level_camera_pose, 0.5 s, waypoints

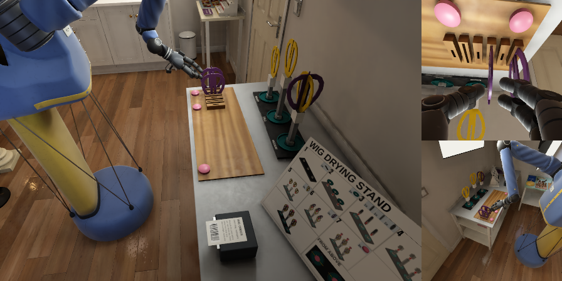R -80 590 1175, 75 65 14, -16 -3 99, 21, tips 0 -23 177, 15 21 178, -15 21 178. Base. Camera 1556, -2 68 74, 100 2 0
R480648544575565514484497599021t500500500i500500500m500500500 B500500500

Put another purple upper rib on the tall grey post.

R481650543577563515484497599019t500501500i500499500m500499500
